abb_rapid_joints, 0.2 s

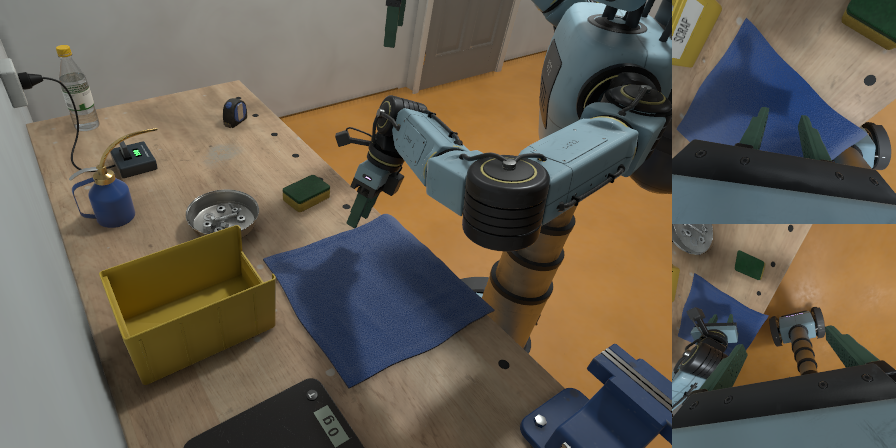R joints 126 1 -97 68 -54 98 -113, 419 48 1253, 0 0 -100, 0 -100 0, 110. L joints 90 58 -99 122 68 -86 49, 421 279 972, 25 18 -95, -27 -93 -25, 42. Torso joints 320. Camera 330 1015 1582, 14 -75 -65, -97 -22 5
T_ROB_R: MoveAbsJ [125.8,0.6,-97.1,67.8,-54.3,97.7,-112.7], vmax, fine, tool0;
T_ROB_R: g_MoveTo 110.0;
T_ROB_L: MoveAbsJ [90.2,57.6,-99.5,122.1,67.5,-85.6,49.2], vmax, fine, tool0;
T_ROB_L: g_MoveTo 42.5;
Set_torso [319.8];

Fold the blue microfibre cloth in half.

T_ROB_L: MoveAbsJ [89.6,54.6,-99.9,125.6,68.2,-87.1,46.5], vmax, fine, tool0;
